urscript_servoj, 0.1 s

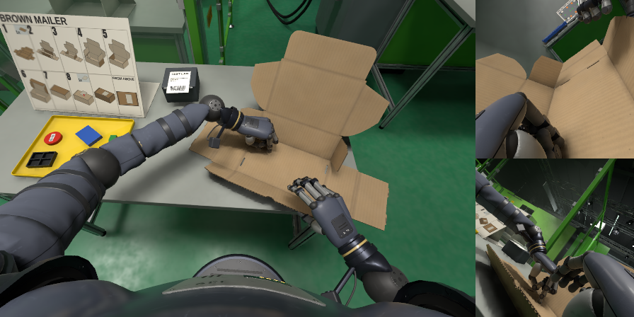R joints -50 32 -6 139 121 -7 -107, 312 -131 879, 63 42 -66, 55 37 75, 63, tips 15 6 124, 21 84 125, 4 85 125, -13 85 122, -27 84 111. L joints 49 20 -65 76 104 -53 -67, 502 -68 815, -3 -38 -92, 9 92 -39, 0, tips 21 -44 80, 17 -50 125, 6 -44 74, -10 -40 66, -22 -39 60. Torso joints 678. Camera 116 4 1375, 53 3 -85, 6 -100 0
servoj([-0.8700, 0.5539, -0.0993, 2.4249, 2.1201, -0.1210, -1.8647]) # right
rq_move(87) # right
set_thumb([0.015, 0.006, 0.124]) # right
set_index([0.021, 0.084, 0.125]) # right
set_middle([0.004, 0.085, 0.125]) # right
set_ring([-0.013, 0.085, 0.122]) # right
set_little([-0.027, 0.084, 0.111]) # right
servoj([0.8584, 0.3500, -1.1348, 1.3236, 1.8183, -0.9240, -1.1764]) # left
rq_move(255) # left
set_thumb([0.021, -0.044, 0.080]) # left
set_index([0.017, -0.050, 0.125]) # left
set_middle([0.006, -0.044, 0.074]) # left
set_ring([-0.010, -0.040, 0.066]) # left
set_little([-0.022, -0.039, 0.060]) # left
set_torso([0.678])

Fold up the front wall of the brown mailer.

servoj([-0.7959, 0.7125, -0.1364, 2.4459, 2.1456, 0.0066, -1.7796]) # right
rq_move(128) # right
set_thumb([0.014, 0.014, 0.125]) # right
set_index([0.021, 0.085, 0.126]) # right
set_ring([-0.013, 0.086, 0.122]) # right
set_little([-0.028, 0.087, 0.109]) # right
servoj([0.8533, 0.3418, -1.1422, 1.3032, 1.8132, -0.9278, -1.1872]) # left
set_thumb([0.022, -0.044, 0.080]) # left
set_index([0.018, -0.045, 0.123]) # left
set_little([-0.022, -0.039, 0.061]) # left
